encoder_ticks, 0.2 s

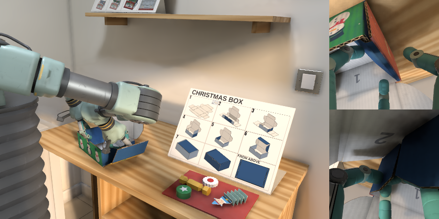R joints 69 28 -103 110 55 -95 39, 531 -103 49, 59 -3 -81, 7 100 1, 0, tips 0 -10 132, 5 5 133, -5 5 132. L joints 66 33 -90 112 67 -93 20, 518 106 72, 46 -7 -89, 4 100 -6, 66, tips 0 41 146, 37 -20 147, -35 -20 146. Torso joints 434. Base. Camera -151 -862 540, 73 61 -31, 65 -76 3
2833,2362,873,3300,2677,967,2495,0,0,-10,132,5,5,133,-5,5,132,2794,2423,1027,3328,2810,991,2279,66,0,41,146,37,-20,147,-35,-20,146,434,0,0,2048

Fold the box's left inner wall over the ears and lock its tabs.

2830,2359,870,3291,2678,973,2489,19,0,10,116,-17,-10,105,19,-11,104,2802,2392,1015,3274,2826,1012,2194,66,0,41,147,37,-18,147,-35,-21,146,434,0,0,2048
